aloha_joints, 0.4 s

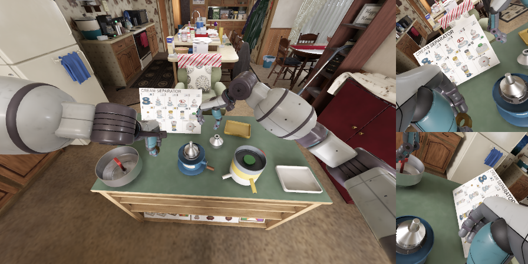R joints 77 39 -51 109 68 -74 -1, 690 -52 1020, 0 0 -100, 54 84 0, 56, tips 21 20 153, 29 96 154, 6 96 154. L joints 130 59 -117 144 49 -77 96, 525 171 1039, -1 0 -100, -100 -7 1, 26, tips 22 -31 153, 30 -77 154, 5 -79 154. Torso joints 491. Base. Head 0 45. Camera 190 0 1459, 71 0 -71, 0 -100 0
[2.277, 1.027, -2.041, 2.509, 0.862, -1.344, 1.678, 0.22, 0.022, -0.031, 0.153, 0.030, -0.077, 0.154, 0.005, -0.079, 0.154, 1.336, 0.678, -0.890, 1.902, 1.195, -1.297, -0.015, 0.47, 0.021, 0.020, 0.153, 0.029, 0.096, 0.154, 0.006, 0.096, 0.154, 0.491, 0.000, 0.000, 0.000, 0.002, 0.784]

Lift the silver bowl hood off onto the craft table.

[2.278, 1.026, -2.041, 2.509, 0.863, -1.345, 1.679, 0.10, 0.022, -0.051, 0.148, 0.029, -0.070, 0.152, 0.007, -0.068, 0.150, 1.330, 0.624, -0.928, 2.020, 1.173, -1.337, 0.050, 0.47, 0.022, 0.020, 0.153, 0.029, 0.096, 0.154, 0.006, 0.097, 0.154, 0.491, 0.000, 0.000, 0.000, 0.002, 0.784]
